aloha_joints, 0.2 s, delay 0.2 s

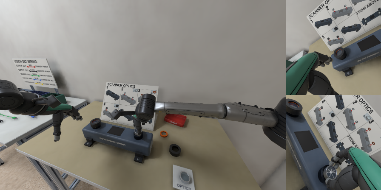R joints 106 20 -96 100 -117 69 -112, 516 73 126, 0 0 -100, 94 33 0, 30, tips 15 25 124, 24 69 126, 6 71 125, -10 41 58, -21 40 53. L joints 59 99 -38 127 82 -66 34, 443 354 193, 0 0 -100, -100 0 0, 96, tips 15 12 123, 21 -106 124, 4 -106 125, -13 -107 122, -28 -104 102. Torso joints 230. Base. Camera 160 10 475, 91 10 -40, 10 -100 -1
[1.030, 1.723, -0.664, 2.210, 1.437, -1.148, 0.600, 1.00, 0.015, 0.012, 0.123, 0.021, -0.106, 0.124, 0.004, -0.106, 0.125, -0.013, -0.107, 0.122, -0.028, -0.104, 0.102, 1.851, 0.347, -1.674, 1.746, -2.048, 1.201, -1.953, 0.32, 0.015, 0.025, 0.124, 0.024, 0.069, 0.126, 0.006, 0.071, 0.125, -0.010, 0.041, 0.058, -0.021, 0.040, 0.053, 0.230, 0.000, 0.000, 0.000]

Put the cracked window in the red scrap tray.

[1.030, 1.722, -0.664, 2.210, 1.436, -1.149, 0.600, 1.00, 0.015, 0.012, 0.123, 0.021, -0.106, 0.124, 0.004, -0.106, 0.125, -0.013, -0.107, 0.122, -0.028, -0.104, 0.102, 1.860, 0.424, -1.681, 1.676, -2.067, 1.181, -1.986, 0.16, 0.018, 0.044, 0.119, 0.022, 0.056, 0.122, 0.005, 0.063, 0.122, -0.010, 0.041, 0.057, -0.021, 0.041, 0.052, 0.230, 0.000, 0.000, 0.000]
